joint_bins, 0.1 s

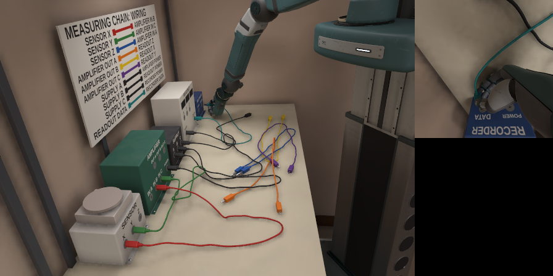R joints 74 95 57 -17 -163, 240 -696 42, 11 -98 -16, 19 18 -97, 7, tips 14 36 124, 24 59 125, 7 57 126. Torso joints 848. Base. Camera 711 651 567, -28 -86 -44, -93 35 -9

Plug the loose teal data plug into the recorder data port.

127 127 126 135 123 0 128 128 128 128 128 128 128 128 128 128 128 128 128
